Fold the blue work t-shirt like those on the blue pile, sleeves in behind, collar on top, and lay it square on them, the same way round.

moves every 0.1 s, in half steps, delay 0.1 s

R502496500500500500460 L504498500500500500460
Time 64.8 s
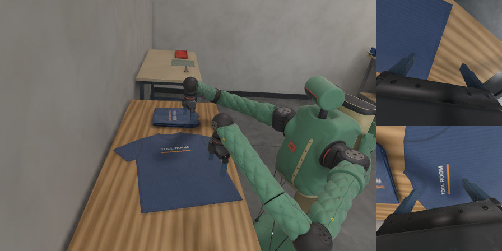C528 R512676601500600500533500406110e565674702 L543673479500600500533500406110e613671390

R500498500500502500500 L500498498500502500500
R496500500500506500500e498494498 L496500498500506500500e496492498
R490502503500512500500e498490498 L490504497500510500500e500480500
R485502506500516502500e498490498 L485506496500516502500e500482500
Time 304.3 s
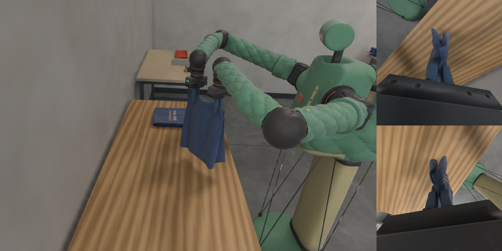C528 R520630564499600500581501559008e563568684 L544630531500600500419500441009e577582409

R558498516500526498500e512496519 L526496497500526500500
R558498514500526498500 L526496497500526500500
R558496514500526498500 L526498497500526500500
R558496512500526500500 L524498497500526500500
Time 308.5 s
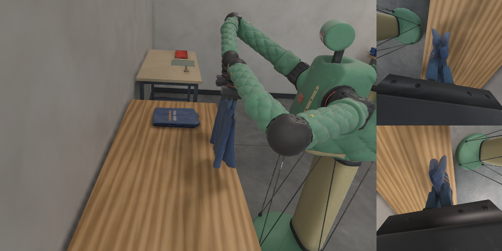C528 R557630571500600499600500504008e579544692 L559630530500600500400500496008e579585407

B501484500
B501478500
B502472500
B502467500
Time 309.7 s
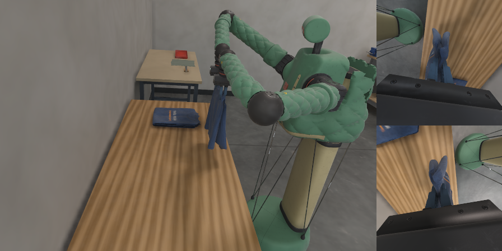C528 R552630624500600499600500504008e573544742 L553630584500600500400500496008e574585458

B504438500
B504436500
B504437500
L504498498 B504434500
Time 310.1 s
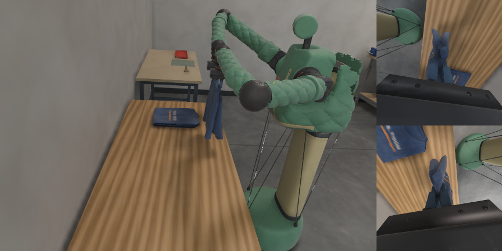C528 R549630648500600499600500504008e570544769 L551630607500600500400500496008e571585484

B503436500
B503437500
B504438500
B504442500
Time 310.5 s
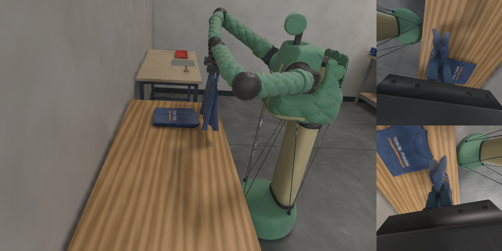C528 R546630678500600499600500504008e567544795 L548630638500600500400500496008e568585511

B503444500
B503447500
B503450500
B502454500
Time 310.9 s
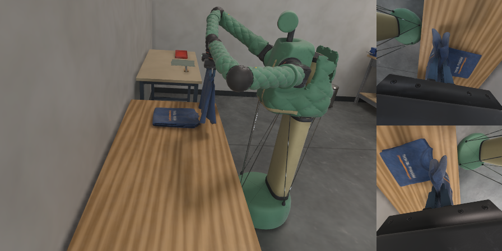C528 R544630698500600499600500504008e565544818 L545630657500600500400500496008e566585534

B502459500
B502463500
B502468500
B502474501
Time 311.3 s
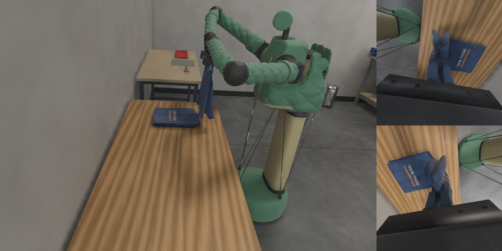C528 R542630714500600499600500504008e563543834 L544630673500600500400500496008e564585549

B501479500
B501484500
B501491500
B500496500
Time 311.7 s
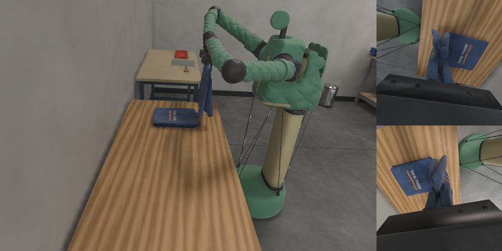C528 R541630721500600499600500504008e562543841 L543630680500600500400500496008e563585556

hold
hold
hold
hold
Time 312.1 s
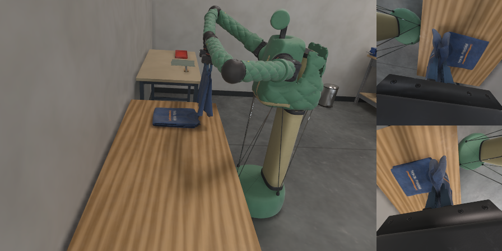C528 R541630720500600499600500504008e562544841 L543630680500600500400500496008e563585557

hold
hold
hold
hold
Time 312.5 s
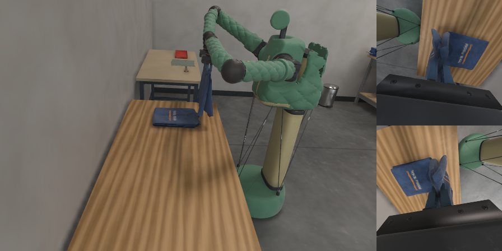C528 R541630720500600499600500504008e562544841 L543630680500600500400500496008e563585557

hold
hold
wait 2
R502502502 L502502500
R502506502502500500500 L502506500
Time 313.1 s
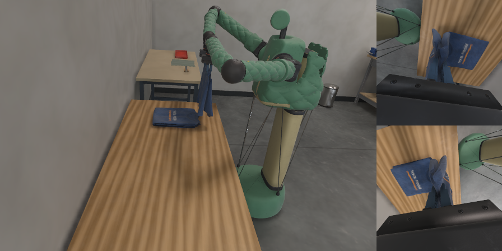C528 R541630720500600499600500504008e562544841 L543630680500600500400500496008e563585556

R502510500 L502512502500500500500
R504514498e489504489 L502514502
R504520500e493498489 L502518500
R502522502e494494487 L502522500
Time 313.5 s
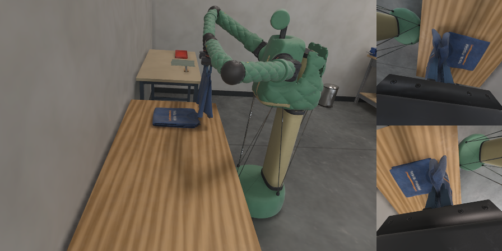C528 R541635720500600500600500505008e562543840 L543635680500600500400500496008e563587556

R500526500e492492483 L502526500
R500528500e492488479 L500530500
R500530500e491486477 L498532500
R498532500e491486475 L498532500
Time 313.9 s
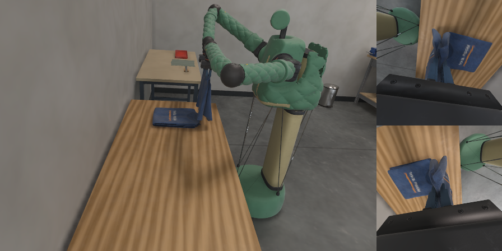C528 R541641720500600500600500505008e561539836 L542641680500600500400500496008e563591556

R496530500500502500500e487490475 L496530500
R494528501e485496477 L492530501500502502500
R490528499e482508482 L488528501
R484526500e478520486 L486526500500502500500
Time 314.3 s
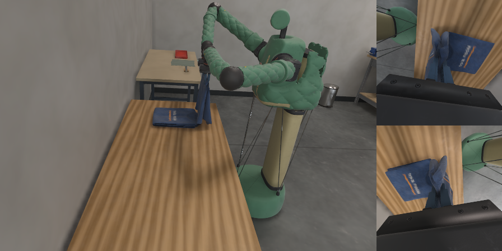C528 R538649720500600500600500504008e560537832 L540649680500600500400500496008e562594556

R480524500500502498500e477526490 L480522500500502498500
R478520498e477526490 L476520501500500496500
R476518499500500496500e479526490 L474518499500500496500
R472514499500500496500 L474514499500500496500
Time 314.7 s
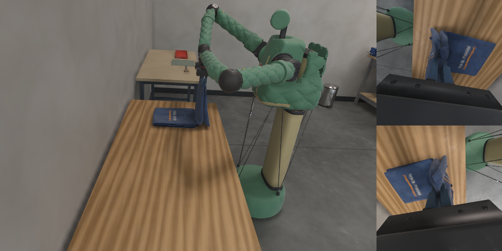C528 R533653720503600500600497504008e556541830 L534653679503600500400503496008e561597557

R474514499500500496500 L474514499502500496500
R474514499500502496500 L474514499502500496500
R474516499500502496500 L474516499500500496500
R474516499502500496500 L474516499500502496500
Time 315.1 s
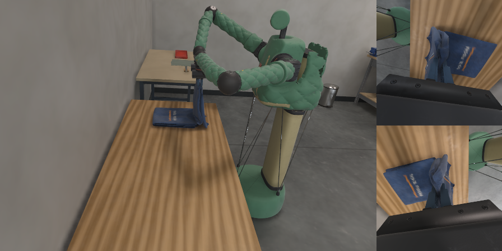C528 R526657720506600500600494503008e553545829 L528657679506600500400506496008e560600558

R474516499501500494500 L474516499499502494500
R474516499499500494500 L474516499501500494500
R474518499499500494500 L476516499501500494500
R476518499499500494500 L476516499500500496500
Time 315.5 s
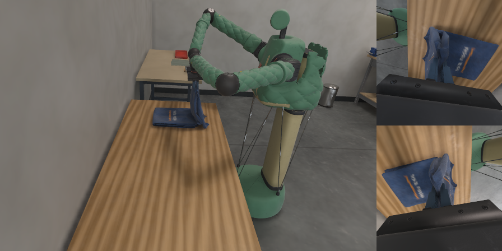C528 R520662719511599500599489504008e550549827 L522661679511599500401511496008e559603560

R476516499500502496500 L476516501500500496500e488510515
R478516500500502496500 L478516500500500496500
R482512500502500496500 L480514500502500496500
R484512500502500496500 L484512500502502496500
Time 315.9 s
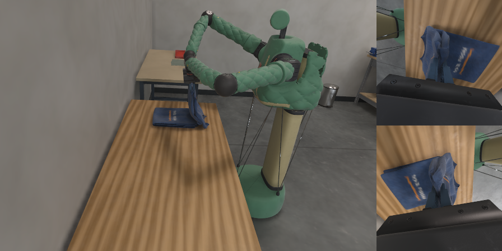C528 R515665719514599501599486504008e547553825 L517665679514599501401514496008e558605562

R490508497 L490508499
R494504499500500498500 L494504499500500498500
R498500500
hold
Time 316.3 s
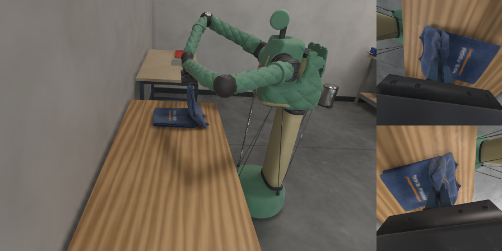C528 R513667719516599501599484504008e546555824 L515667678515599501401515496008e557606562

hold
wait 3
R500498502 L500498502
hold
hold
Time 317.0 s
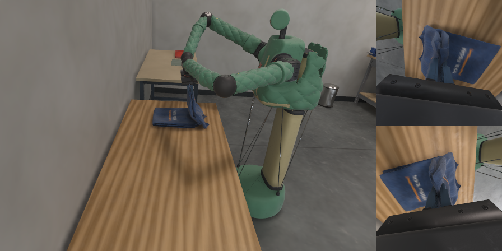C528 R513667719516599501599484504008e546555825 L515667678515599501401515496008e557606563

hold
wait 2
R500498500500502498500 L500500500500502498500
R498500498 L496502498
R492504499500500496500 L492506499500500496500
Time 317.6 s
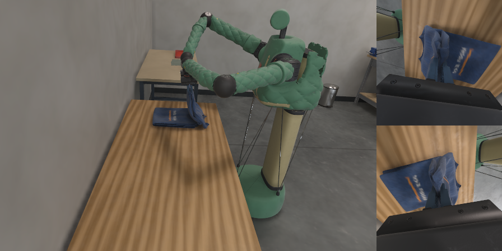C528 R513667719516599500599484503008e546556824 L514667678516599500401516497008e557606563

R488510499 L488510499500500496500
R482514500500500496500 L484514500500500496500
R480516498502500496500 L480516500502500496500
R476518499501500494500 L476518499501500494500
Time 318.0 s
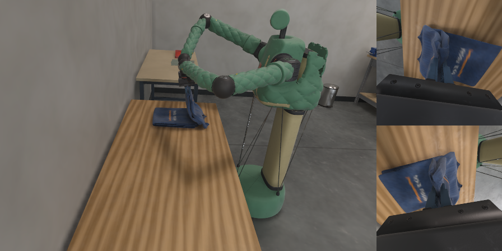C528 R509670719519598501598481504008e543559822 L510671678520598501402520496008e556608565

R476520499499500494500 L474520497499500494500
R472522499499500494500 L472522499499500494500
R472522499499500494500 L474522501499500494500e483512526
R472524499501500494500 L472524499501500494500
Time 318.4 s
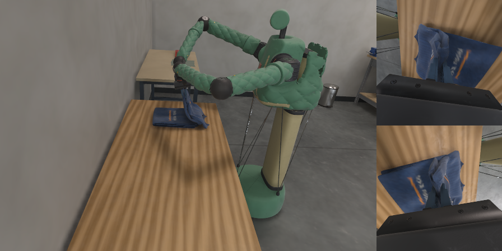C528 R502676718524597501597476504008e540565820 L504676678524597501403524496008e553611568

R472524499501502494500 L472522497501500494500
R474524497499502494500 L474522497501500494500
R474522497499500494500e479534470 L474522499499500494500
R472522499501500494500 L472524501499500494500
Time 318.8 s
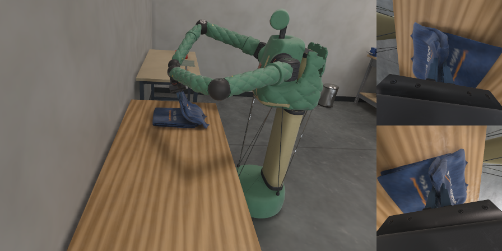C528 R495682718529596501596471504008e537570816 L497682677530596501405530496008e551614571

R472524499501500494500 L472522499501500494500
R472524499499500494500 L472524499501500494500
R472524499499500494500 L474522499499500494500
R472522499501500494500 L474522499499500494500
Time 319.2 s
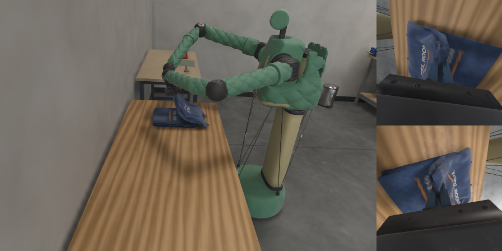C528 R489687717533594501594467504008e534576812 L491687677534594501406534496008e549617576

R474524499501500494500 L472524499501500494500
R474524499499500494500 L472524499501500494500
R472522499499500494500 L474522499499500494500e479514543
R472524499501500492500 L474522499499500494500
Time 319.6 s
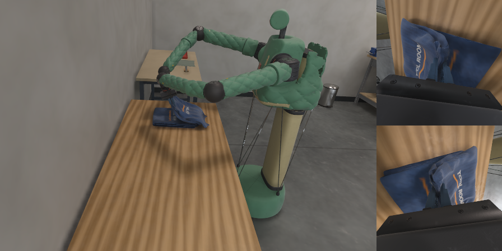C528 R483693717538593501592462504008e531582807 L485693676538592502408538496008e546620581

R472522499501500492500 L472524499501500494500
R474524499501500494500 L474524499501500494500
R474522499499500494500 L474524499499500492500
R474524499499500494500 L474522499499500494500
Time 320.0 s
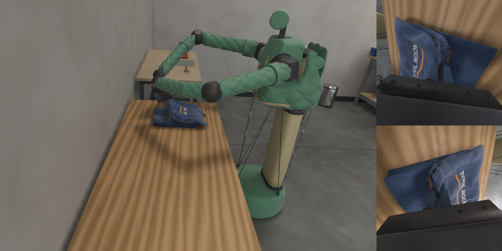C528 R477698717543590502590457504008e528589801 L478699676543590502410543496008e544624587

R472524499501500494500 L472522499499500494500
R474524499501500494500 L474522499501500494500
R476520499499500494500 L476522499501500494500
R478520498499500494500 L478522498499500494500
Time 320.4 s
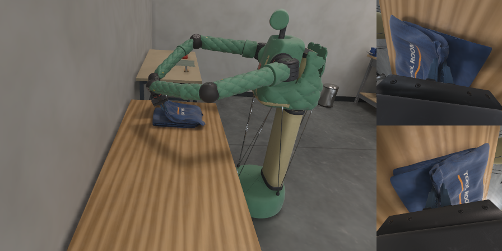C528 R470704716548588502588452504008e526596795 L472704676548588503412548496008e542627594

R478518498502500496500 L480518500500500496500
R480516500502500496500 L482516498500500496500
R484514500 L484514500500500496500
R486512502500500496500 L486514500500500496500
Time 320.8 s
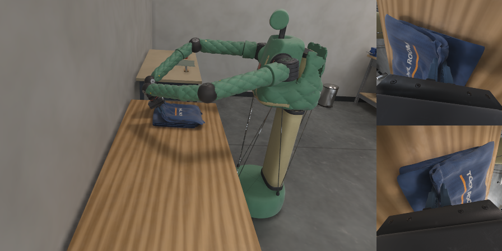C528 R465708716550586502586450504008e525602790 L468708676551586502414551496008e540630600

R488512499 L486510500e486514552
R490510499502500498500 L488508499500500498500e486512552
R490506499502500498500 L490506499500500498500e487514550
R494504501500500498500 L494506501500500498500e491518545
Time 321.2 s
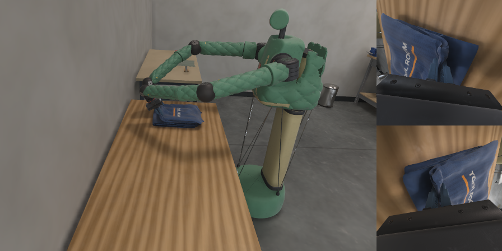C528 R463711716552585503585448504008e524606786 L464711675552585502415552496008e538631605

R496504500500500498500 L496504500500500498500e491516543
Le490512539
hold
hold
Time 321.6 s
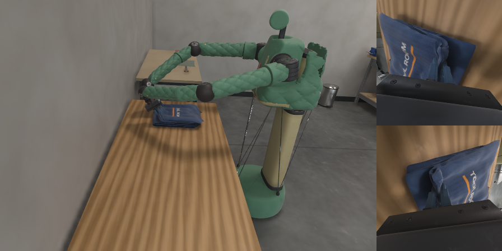C528 R462712716553585502585447504008e524607784 L463712675553585502415553496008e538631606

hold
hold
R498498500 L500496500502500498500
R496498500500500498500 L498496500
R494498501 L496498498502500498500
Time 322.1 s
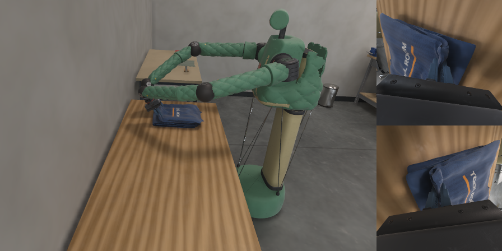C528 R461712716554584502584446504008e524608784 L463712675554584503416554496008e538632607

R492498501502500496500 L492498499500500496500
R490496501502500496500 L490496499500500496500
R490498499502500496500 L490496499500500496500
R490496499500500496500 L492496499500500496500
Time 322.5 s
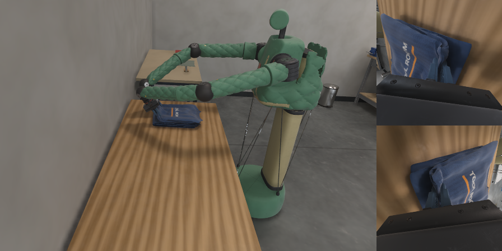C528 R458712716556583503583444504008e524610780 L461712675556583503417556496008e537632611

R492498499500500496500 L492496499500500496500
R492498503500500496500 L492496499500500496500
R492498501 L494498499
R494496501502500498500 L496498498500500498500
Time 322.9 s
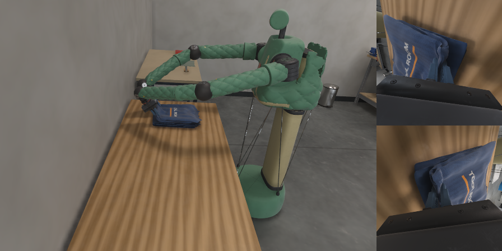C528 R456712716558581503581442504008e524613776 L458712675558581503419558496008e536633615

R498496500 L498496498
R500496500
hold
hold
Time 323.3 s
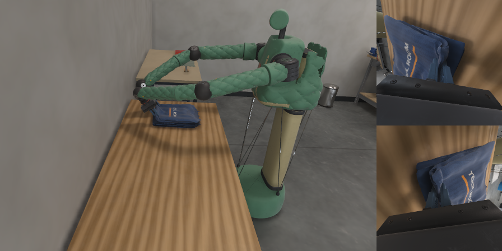C528 R455712716558581503581441504008e524614775 L458712675559581503419559496008e536633616

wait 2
R504496502500498500528 L502498500500500498528
hold
R500496502 L500496502
R496496502 L498494500
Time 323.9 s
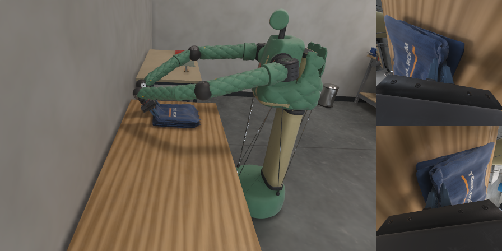C528 R455712716558581504581441505025e524614774 L457712675559581503420559496026e536633617

R494494501 L494494501500500502500
R492492501498500502500 L492494499500500504500
R488492499499500506500 L488492499501500506500
R484492500501500508500 L484490498499500508500
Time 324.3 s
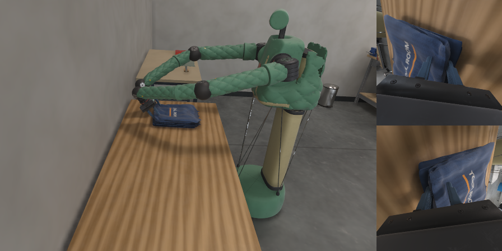C528 R452711716557582503582443505036e524614773 L455711675557582503418558496036e535632619

R482490500501500508500 L482490498499500508500
R480488500499500510500 L482490498499500510500
R480486500499500512500 L480488500499500512500
R480482500499500512500 L482484500499500512500
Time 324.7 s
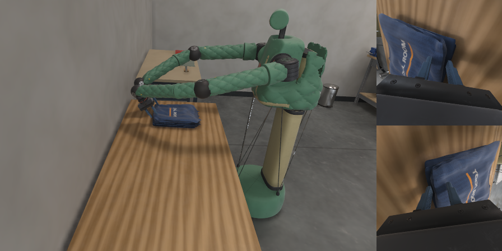C528 R448710716552585503585448505036e523612772 L450710674552585503415552496036e535630619

R482478500499500512500 L482478500499500512500
R484474500499500512500 L484474498499500512500e494490533
R490468501499500512500 L488468499499498512500e493484525
R492464501499500512500 L494462499499498512500
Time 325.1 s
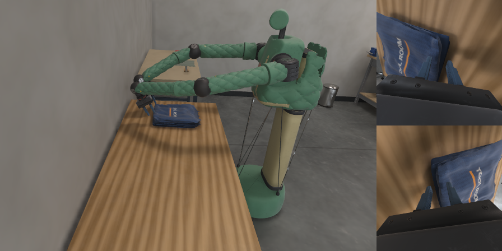C528 R444705715544590502590456505036e523607774 L446705674544590503410544495036e534626617

R496458502499500512500 L498456500499500512500
R502452500499500512500 L502452500499500512500
R508444501499500512500 L508448501499500512500
R512442503499500512500 L512442501499500512500
